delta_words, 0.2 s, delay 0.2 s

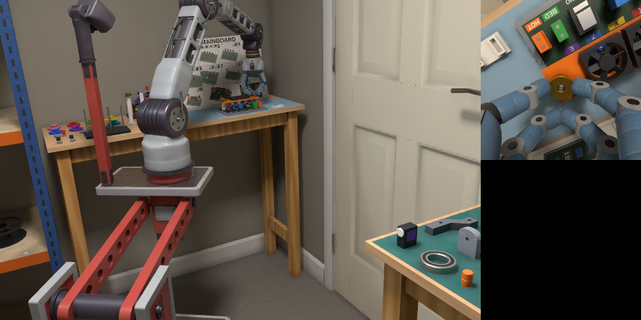R 38 360 1987, 0 100 1, -100 0 4, 19, tips 19 -17 145, 18 18 145, -18 5 146, -18 -5 146. Base. Camera 1272, -2 32 95, 100 6 0

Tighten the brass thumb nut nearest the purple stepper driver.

R right 2 up 1 cw 8 close 15t500527486i500461477m500461471r500538471 B500500500
